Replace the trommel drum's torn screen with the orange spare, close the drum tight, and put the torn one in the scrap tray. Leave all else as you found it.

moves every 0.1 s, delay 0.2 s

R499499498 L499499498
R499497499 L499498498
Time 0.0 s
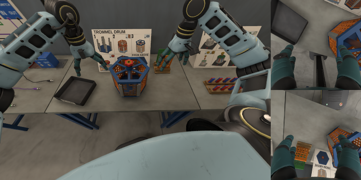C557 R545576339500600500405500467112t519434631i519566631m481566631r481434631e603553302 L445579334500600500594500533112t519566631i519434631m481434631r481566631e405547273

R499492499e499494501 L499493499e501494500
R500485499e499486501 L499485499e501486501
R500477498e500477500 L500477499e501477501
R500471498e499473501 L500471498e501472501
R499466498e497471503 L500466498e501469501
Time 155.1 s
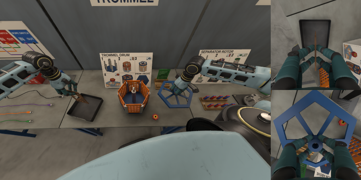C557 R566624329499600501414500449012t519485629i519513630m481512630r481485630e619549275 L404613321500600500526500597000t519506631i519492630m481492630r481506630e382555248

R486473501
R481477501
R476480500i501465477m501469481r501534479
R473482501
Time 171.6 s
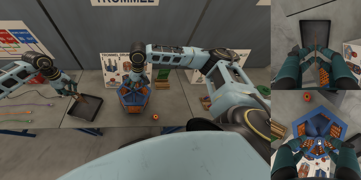C557 R503610329499600501418500443045t519469631i519531631m481531631r481469631e580558317 L405613321501600500526500597000t519506631i519492630m481492630r481506630e382555248

R538498484500488500500
R538502484500487500500
R537506484499487499500
R536512485499485499500
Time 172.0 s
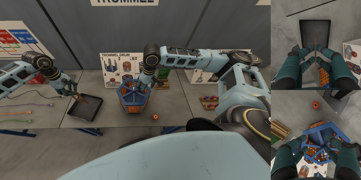C557 R516609325499600500427499432045t519469631i519531631m481531631r481469631e592557311 L404613321500600500526500597000t519506631i519492630m481492630r481506630e382555248

R534516486499485499500
R533519487500484500500
R531519487500484500500
R529520487500484499500
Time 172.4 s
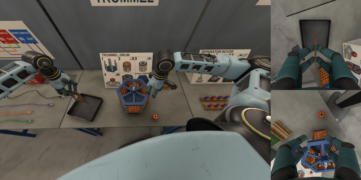C557 R529613320499600500440499420045t519469631i519531631m481531631r481469631e604556301 L404613321500600500526500597000t519506631i519492630m481492630r481506630e382555248

R528522487500484499500
R522525487500484499500
R515529486500484500500
R507532485500484500500
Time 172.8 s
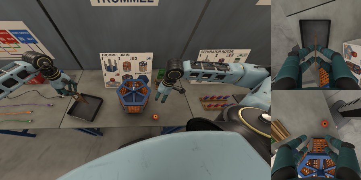C557 R539620316499600500456500410045t519469631i519531631m481531631r481469631e611555291 L404613321500600500526500597000t519506631i519492630m481492630r481506630e382555248

R502535485500484500500
R498536486500485500500
R496536486500486500500
R494535485500487500500
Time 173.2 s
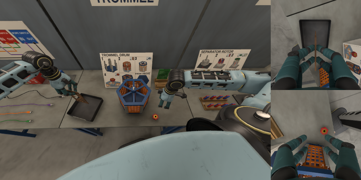C557 R543632311499600499475499403045t519469631i519531631m481531631r481469631e613556288 L404613321500600500526500597000t519506631i519492630m481492630r481506630e382555248

R492535484500489500500e489515513
R490534484501490500500e487515515
R490533485501492500500
R490531487501493500500
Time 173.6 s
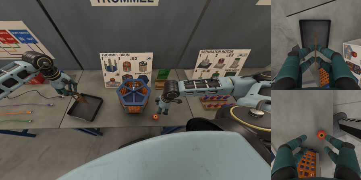C557 R541645306500600499491499400045t519469631i519531631m481531631r481469631e610561291 L404613321500600500526500597000t519506631i519492630m481492630r481506630e382555248

R491527489500495501500
R494519492500496501500
R497510495
hold
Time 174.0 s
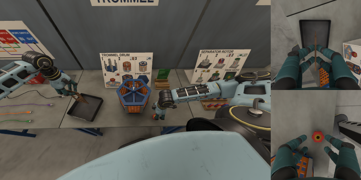C557 R538656302500600499500499400045t519469631i519531631m481531631r481469631e606566296 L404613321500600500526500597000t519506631i519492630m481492630r481506630e382555248

hold
R500500499
hold
R500501499
R501503499
R501507499
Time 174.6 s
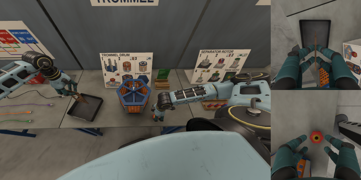C557 R537659301499600499502499400045t519469631i519531631m481531631r481469631e605568297 L404613321500600500526500597000t519506631i519492630m481492630r481506630e382555248

R501511499
R501513498
R501513498
R501512498
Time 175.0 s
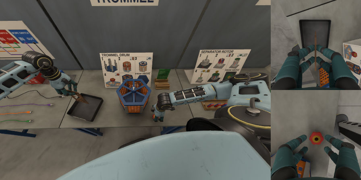C557 R537661301499600499502499400045t519469631i519531631m481531631r481469631e604569297 L404613321500600500526500597000t519506631i519492630m481492630r481506630e382555248

R501512498
R501511498
R501509497
R501506497
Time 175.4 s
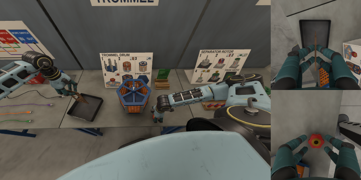C557 R537666301499600499502499400045t519469631i519531631m481531631r481469631e603571297 L404613321500600500526500597000t519506631i519492630m481492630r481506630e382555248

hold
hold
hold
Rt500505500i500495500m500495500r500505500
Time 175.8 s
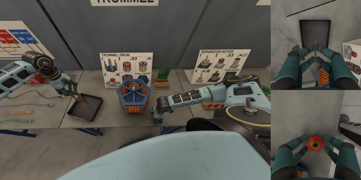C557 R538668300499600499502499400045t519469631i519531631m481531631r481469631e602572297 L404613321500600500526500597000t519506631i519492630m481492630r481506630e382555248

hold
Rt500505500i500495500r500505500
Rt500505500i500495500m500495500r500505500
Rt500505500i500495500m500496500r500505500
Rt500505500i500495500m500496500r500505500
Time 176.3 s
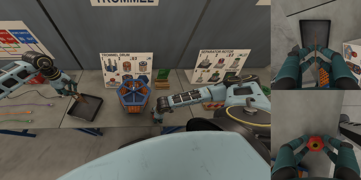C557 R538668300499600499502499400037t519474631i519527631m481527631r481473631e602572297 L404613321500600500526500597000t519506631i519492630m481492630r481506630e382555248

Rt500505500i500495500m500496500r500505500
Rt500505500i500495500m500496500r500505500
Rt500505500i500495500m500496500r500505500
Rt500501500i500499500m500499500r500502500
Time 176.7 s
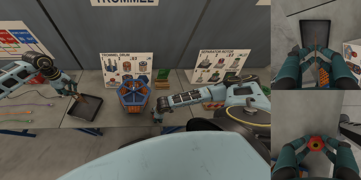C557 R538668300499600499502499400026t519479631i519521631m481523631r481478631e602572297 L404613321500600500526500597000t519506631i519492630m481492630r481506630e382555248

Rt500508497i500486495m500487496r500514495
Rt500516493i500475489m500475490r500525489
Rt500521490i500468483m500468484r500532483
Ri500469484m500470485
Rt499518491r500530484
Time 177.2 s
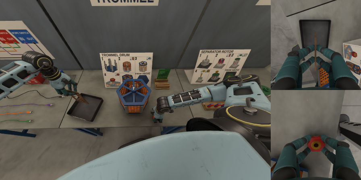C557 R538668300499600499502499400020t519483631i519519631m481520631r481481631e602572297 L404613321500600500526500597000t519506631i519492630m481492630r481506630e382555248

Rt499518492
hold
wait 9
R500492499
R500484500
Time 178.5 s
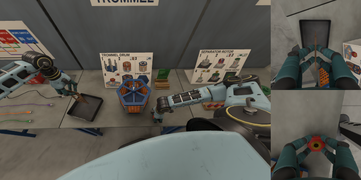C557 R538668300499600499502499400019t519484630i519518631m481520631r481482631e602572297 L404613321500600500526500597000t519506631i519492630m481492630r481506630e382555248

R501476501
R503473502
R504470505500499499500
R505469508
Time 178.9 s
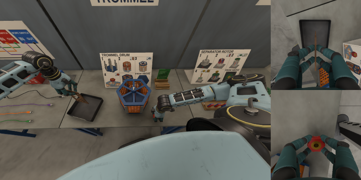C557 R538663300499600499502499400019t519484630i519518631m481520631r481482631e604570297 L404613321500600500526500597000t519506631i519492630m481492630r481506630e382555248

R506468510500498500500
R508468511500497500500
R508467511500496500500
R509468511500496500500
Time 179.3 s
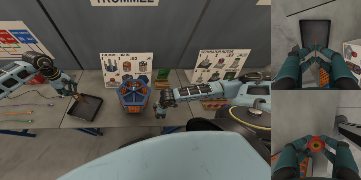C557 R540652304499600500504500400019t519484630i519518631m481520631r481482631e608565294 L404613321500600500526500597000t519506631i519492630m481492630r481506630e382555248

R508468511500495500500
R508468511500493500500
R508468511500492500500
R508469510500492499500
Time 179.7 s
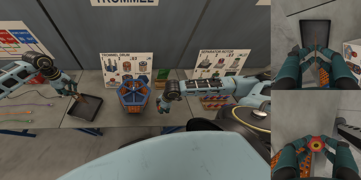C557 R543640308499600500509500400019t519484630i519518631m481520631r481482631e612559290 L404613321500600500526500597000t519506631i519492630m481492630r481506630e382555248

R507469510500491499500
R503469510500491500500
R496471510500490500500
R490474510500489500500t499517493m500470484
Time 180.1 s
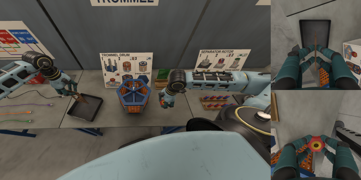C557 R545629312500600500520500402019t519484630i519518631m481520631r481482631e614555286 L404613321500600500526500597000t519506631i519492630m481492630r481506630e382555248

R484476511500487499500
R479477512500486500500
R476477511500485500500
R475478510500485500500e481498527
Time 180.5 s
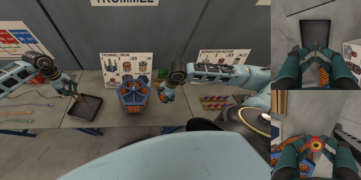C557 R542620316500600499533500406019t519484630i519518631m481519630r481482631e613554289 L404613321500600500526500597000t519506631i519492630m481492630r481506630e382555248

R473478509500485500500e478498528
R472479510500486500500
R471482510500486500500
R471485510500486500500
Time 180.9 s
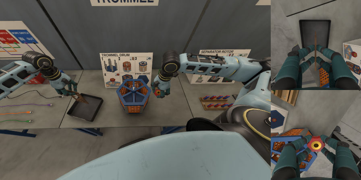C557 R533613320500600499550499413019t519484630i519518631m481519630r481482631e607554298 L404613321500600500526500597000t519506631i519492630m481492630r481506630e382555248

R470490510500485501500
R469493511501485501500
R467495511501486501500
R466496509501486500500
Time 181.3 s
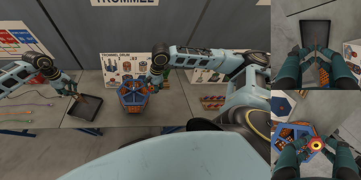C557 R523608324500600499564499424019t519484630i519518631m481519630r481482631e598554307 L404613321500600500526500597000t519506631i519492630m481492630r481506630e382555248

R466497508500486500500
R466498508500486500500
R468498508501486501500
R470498508501487501500
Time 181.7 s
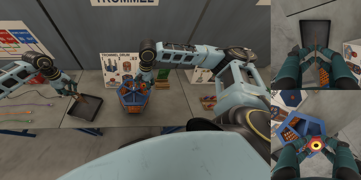C557 R511607328501600499577498436019t519484630i519518631m481519630r481482631e587555314 L404613321500600500526500597000t519506631i519492630m481492630r481506630e382555248

R475499506501489501500
R480499504501491501500
R488500502501494501500
hold
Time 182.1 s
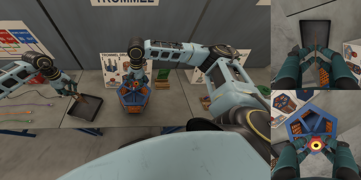C557 R500606331501600499586499448019t519484630i519518631m481519630r481482631e576555319 L405613321500600500526500597000t519506631i519492630m481492630r481506630e382555248

hold
R501499499
hold
R500499499
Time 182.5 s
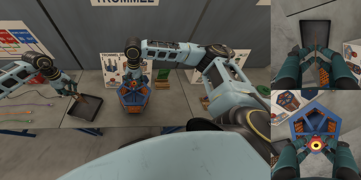C557 R498606331500600500588500452019t519484630i519518631m481519630r481482631e573555320 L405613321500600500526500597000t519506631i519492630m481492630r481506630e382555248

R498501499
R497502500
R497504499
R499504499
R500505499500500500500
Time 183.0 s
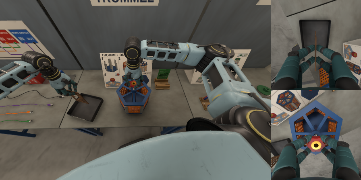C557 R498607331500600500588500452019t519484630i519518631m481519630r481482631e573556320 L404613321500600500526500597000t519506631i519492630m481492630r481506630e382555248

R501506499e500500500
R501506499e500500500
R502505499
R502505499
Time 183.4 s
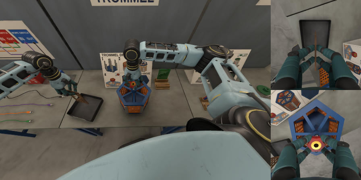C557 R497609332500600499588500452019t519484630i519518631m481519630r481482631e572556320 L405613321500600500526500597000t519506631i519492630m481492630r481506630e382555248

R501504499
R501503499
hold
R500501499
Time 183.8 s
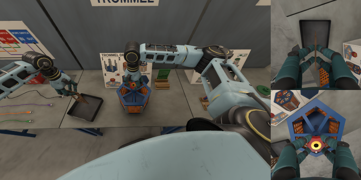C557 R497611332500600499588500452019t519484630i519518631m481519630r481482631e572557320 L404613321500600500526500597000t519506631i519492630m481492630r481506630e382555248

hold
R500501499
R501501499
R501502499 Li500523487m500521489r500478486
